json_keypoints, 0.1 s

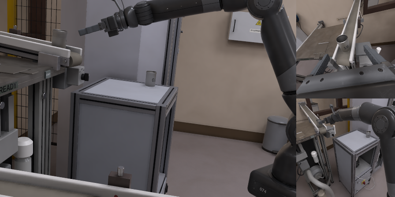R 527 -630 1220, 75 -55 -37, -59 -81 2, 110. Camera 1055 442 1288, -60 -76 -24, -80 60 10
{"arm": {"points": [437.1, -564.0, 1265.2, 564.8, -577.6, 1219.0, 488.3, -682.7, 1221.6]}}

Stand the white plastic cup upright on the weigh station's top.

{"arm": {"points": [411.5, -570.6, 1249.7, 538.6, -583.6, 1201.8, 461.7, -688.4, 1202.6]}}
